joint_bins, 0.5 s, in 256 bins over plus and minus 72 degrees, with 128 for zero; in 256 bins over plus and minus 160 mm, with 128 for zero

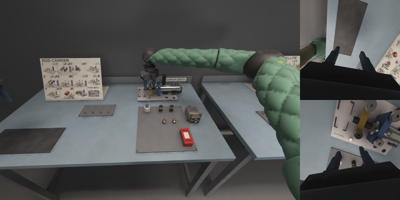R joints 96 25 -98 91 -85 85 29, 828 3 117, 0 0 -100, 59 -81 0, 56. L joints 77 96 -65 117 97 -100 -65, 527 638 215, 0 0 -100, 100 6 0, 62. Torso joints 624. Base. Head 0 38. Camera 148 5 540, 79 0 -62, 0 -100 0

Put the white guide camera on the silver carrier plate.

127 131 130 139 126 128 50 130 128 128 128 128 128 128 128 143 128 128 128 128 128 128
